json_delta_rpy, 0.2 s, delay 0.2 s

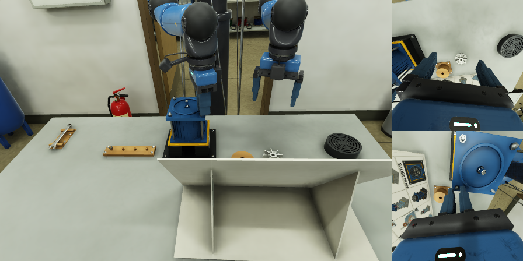R 510 -29 173, 0 0 -100, -96 -27 0, 15. L 460 171 169, 0 0 -100, 34 94 0, 94. Camera 1042 -4 525, -78 -7 -63, -5 100 -6

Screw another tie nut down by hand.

{"right": {"position": {"x": -1.0, "y": -1.0, "z": -0.2}, "rotation": {"roll": 0.0, "pitch": 0.0, "yaw": 7.2}}}
